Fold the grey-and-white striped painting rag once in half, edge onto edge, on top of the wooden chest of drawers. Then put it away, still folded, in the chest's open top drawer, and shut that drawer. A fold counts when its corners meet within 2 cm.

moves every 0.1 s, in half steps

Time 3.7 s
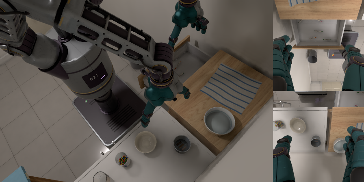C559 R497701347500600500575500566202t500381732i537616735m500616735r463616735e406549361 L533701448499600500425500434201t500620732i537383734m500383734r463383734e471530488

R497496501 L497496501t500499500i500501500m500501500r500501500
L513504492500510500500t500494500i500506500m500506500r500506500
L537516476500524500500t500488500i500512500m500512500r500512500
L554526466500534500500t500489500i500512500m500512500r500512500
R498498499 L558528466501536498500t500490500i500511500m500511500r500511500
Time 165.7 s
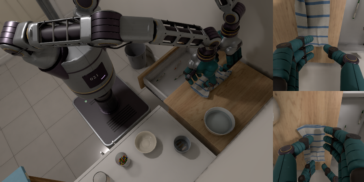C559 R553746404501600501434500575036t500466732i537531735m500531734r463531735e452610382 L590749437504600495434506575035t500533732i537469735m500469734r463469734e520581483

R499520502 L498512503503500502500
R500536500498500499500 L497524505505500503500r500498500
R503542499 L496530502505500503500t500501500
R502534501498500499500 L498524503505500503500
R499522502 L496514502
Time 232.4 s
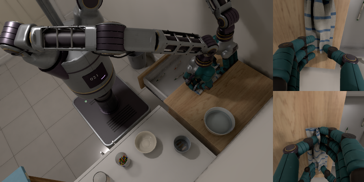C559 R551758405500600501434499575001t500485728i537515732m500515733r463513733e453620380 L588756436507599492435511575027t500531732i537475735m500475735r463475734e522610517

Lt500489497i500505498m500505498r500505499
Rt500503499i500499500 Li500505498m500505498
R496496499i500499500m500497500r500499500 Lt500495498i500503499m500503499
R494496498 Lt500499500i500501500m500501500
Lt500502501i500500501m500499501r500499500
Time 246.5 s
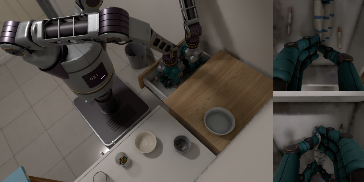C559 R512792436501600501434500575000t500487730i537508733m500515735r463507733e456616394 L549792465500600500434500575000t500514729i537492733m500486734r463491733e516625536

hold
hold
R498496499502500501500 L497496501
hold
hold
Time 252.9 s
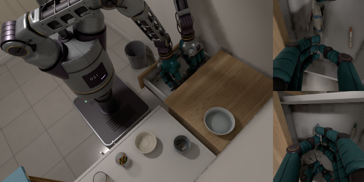C559 R518781428519596481437527572000t500491731i537502732m500519739r463501732e452599421 L554781459518596479437528573000t500514730i537494733m500486736r463493732e505620550

R497498501
hold
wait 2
R494504501502500501500 L495502504502500501500
R491510506504500505500 L491508506503500502500
R489512510507500507500 L489506510507500507500
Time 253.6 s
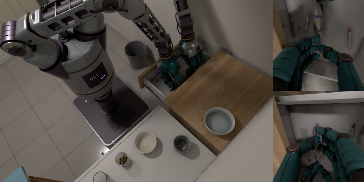C559 R517783429516597482436524573000t500491731i537502732m500519739r463501732e453601419 L553783460517597481437525573000t500514730i537494733m500486736r463493732e506620550

R487508513512500510500 L487502513512498510500
R483508515516500513500 L483498515516500513500
R481510518517500514500 L479500517517500514500
R479512522518500512500r500499500 L480502520516500513500
R479508522517500511500 L479506522516500513500
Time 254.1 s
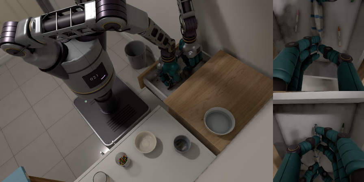C559 R512787435505600495434507575000t500491731i537502732m500519739r463501733e455608401 L548784465506600494435508575000t500514730i537494733m500486736r463493732e511616541

R480506520513500509500 L479504522512500510500e514512483
R482504520510500507500 L481502518509500508500
R482502520 L483502518506500506500
R483502515 L486502515
R490498508502500501500 L490498508
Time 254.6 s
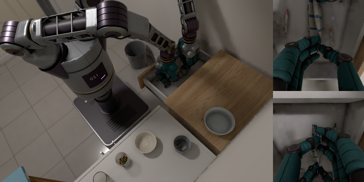C559 R508788440501600501434500575000t500491731i537502732m500519739r463501733e455611395 L544786470500600500435500576000t500514730i537494733m500486736r463493732e513617539

hold
hold
hold
hold
hold
R498492499 L498492499
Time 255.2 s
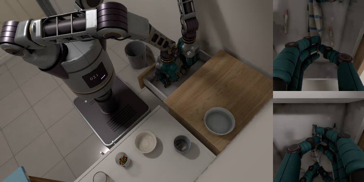C559 R508788440500600502434499575000t500491731i537502732m500519739r463501733e455612395 L544786470500600500435500576000t500514730i537494733m500486736r463493732e513617539

R501486496 L501488498
R503486495 L502488497
R503490495 L499490497
R499494497
hold
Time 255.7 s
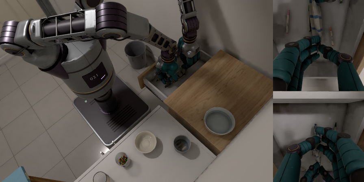C559 R509786439500600502434499575000t500491731i537502732m500519739r463501733e455611393 L544784469500600500435500576000t500514730i537494733m500486736r463493732e513615539

hold
hold
R496486499 L497482498
R492478497 L494470494
R489476491 L493460486e498480496
R488482482 L488462478e501484491
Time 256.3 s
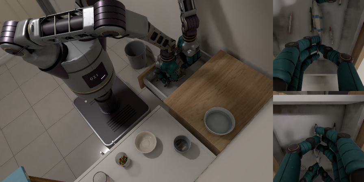C559 R508783438500600501434499575000t500491731i537502732m500519739r463501733e454607392 L544779468500600500435500576000t500514730i537494733m500486736r463493732e512611538

R487492472 L488464468e506490487
R490498467 L486470462
R491502470 L487480465
R490504475t500509497 L490486472500500500500
R494500484t500504498i500504501m500486494r500504500 L494490484
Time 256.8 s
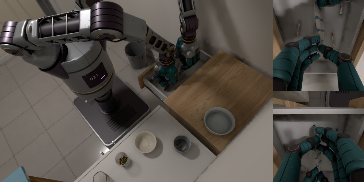C559 R506783430500600502434499575000t500491731i537502732m500519739r463501733e452606387 L541773459500600500434500575000t500514730i537494733m500486736r463493732e514608534

R496498495t500494500i500512502m500494496r500512502
Rt500488501i500516502m500499496r500517502
Rt500487501m500501496r500514501
Rt500489501r500508501
Rt500495500i500503500
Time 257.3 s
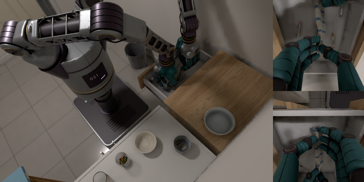C559 R505784430500600502434499575011t500479732i537517734m500518734r463517734e452606387 L541773458500600500434500576000t500514730i537494733m500486736r463493732e514608534

Rt500499500
Rt500498500i500504500m500503500r500504500
Rt500493500i500509500m500509500r500509499
Rt500490500i500512500m500511500r500512499
Rt500491500r500509500
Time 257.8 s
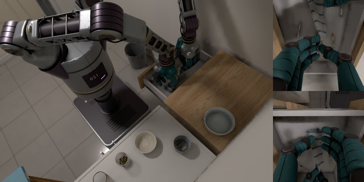C559 R506784430500600502434499575025t500472732i537526734m500526734r463525734e452606387 L541773458500600500434500576000t500514730i537494733m500486736r463493732e514608534

hold
hold
hold
hold
R496472499r500501500 L497494501
R494446498 L496490499
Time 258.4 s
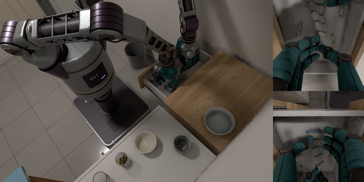C559 R505782429500600502434499575035t500467732i537531734m500530734r463530734e452605387 L541773458500600500434500576000t500514730i537494733m500486736r463493732e514608534

R491420499 L494488498
R488408497 L493488496
R486398493 L492486495
R479398488 L492484495501500498500
R462408475 L488484492505500496500
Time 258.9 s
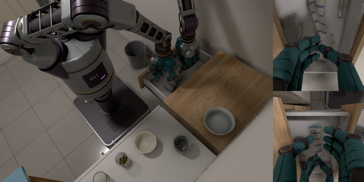C559 R502758428502600502434500575035t500467732i537531734m500530734r463531734e444584382 L540770457501600500434500575000t500514730i537494733m500486736r463493732e514605533

R447420460 L484482487508500491500
R436428451 L481482485510500488500
R434430447 L481480485510500488500e513496473
R433432449 L480480487511500490500
R433436449 L480482487511500490500
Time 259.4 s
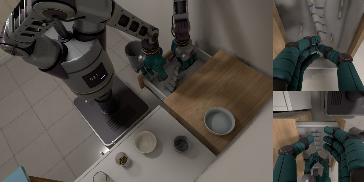C559 R486738415502600502434500575035t500467732i537531734m500530734r463531734e427564371 L536766454510599508434500575000t500514730i537494733m500486736r463493732e516602526

R429444444 L481480485512500489500
R424454441 L479480484514500485500
R419468437 L478478483515500484500e525512447
R417480436 L478478483517500482500e527520444
R415486437 L479478484517500482500e528522435
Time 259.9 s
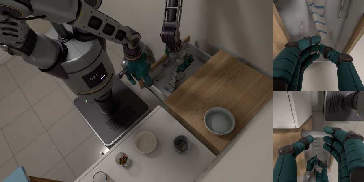C559 R466727400502600502434500575035t500467732i537531734m500530734r463531734e408551360 L531761450524595520434501575000t500514730i537494733m500486736r463493732e522603514

R415486437 L479478484518500483500e529524426
R416486438 L478478483519500482500e530530422
R416488435 L479476481519500482500
R416490435 L476476482519500482500
R415492437 L476472482520500480500
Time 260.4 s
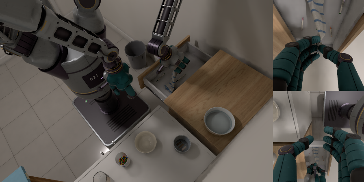C559 R444724382502600502434500575035t500467732i537531734m500530734r463531734e389543351 L527755446540585534434501576000t500514730i537494733m500486736r463493732e528609494

R414496438 L474472481521500478500e519548388
R415496440 L473470480523500477500
R416498438 L473466480524498478500e506532367
R418498439 L474464481524498478500e492514351
R430498449 L478462483524498478500e483506355
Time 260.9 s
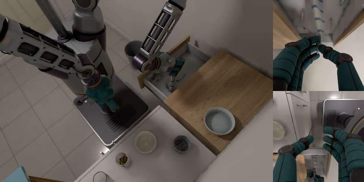C559 R422724365501600502434499575035t500467732i537531734m500530734r463531734e370539345 L521746442556568548435501576000t500514730i537494733m500486736r463493732e530616462

R446498462 L480460487525498476500e475506359
R464496471 L483458489523498477500e469502369
R472496477 L487458491521498478500e464498383
R483498486 L492472495516498487500e476502427
L496488499e491500473
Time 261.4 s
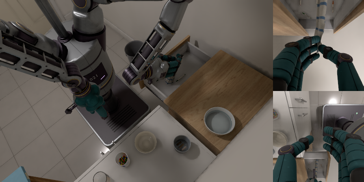C559 R412724357501600502434499575035t500467732i537531734m500530734r463531734e361538343 L518736439568546558435501576000t500514730i537494733m500486736r463493732e523616433

hold
hold
hold
L497498501500500500500
hold
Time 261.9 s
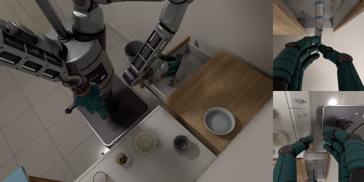C559 R412724357500600502434499575035t500467732i537531734m500530734r463531734e361538343 L519736439567546559434500575000t500514730i537494733m500486736r463493732e523615432

R499498502 L497496501
hold
hold
hold
hold
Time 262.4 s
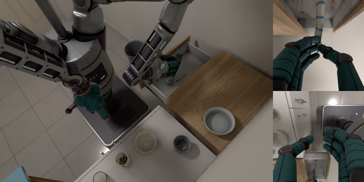C559 R412724357500600502434499575035t500467732i537531734m500530734r463531734e362538343 L519736439567546559434500575000t500514730i537494733m500486736r463493732e523615432

hold
hold
hold
hold
hold
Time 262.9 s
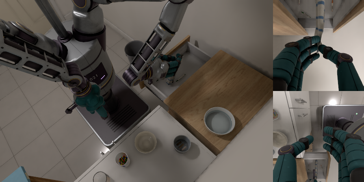C559 R412724357500600502434499575035t500467732i537531734m500530734r463531734e362538343 L519736439567546559434500575000t500514730i537494733m500486736r463493732e523615432

hold
hold
hold
hold
hold
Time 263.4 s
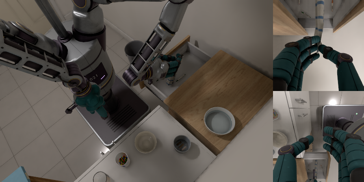C559 R412724357500600502434499575035t500467732i537531734m500530734r463531734e362538343 L519736439567546559434500575000t500514730i537494733m500486736r463493732e523615432

hold
hold
hold
hold
hold
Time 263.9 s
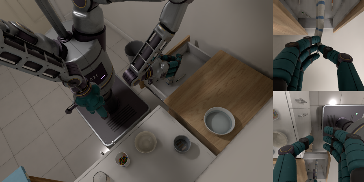C559 R412724357500600502434499575035t500467732i537531734m500530734r463531734e362538343 L519736439567546559434500575000t500514730i537494733m500486736r463493732e523615432

hold
hold
hold
hold
hold
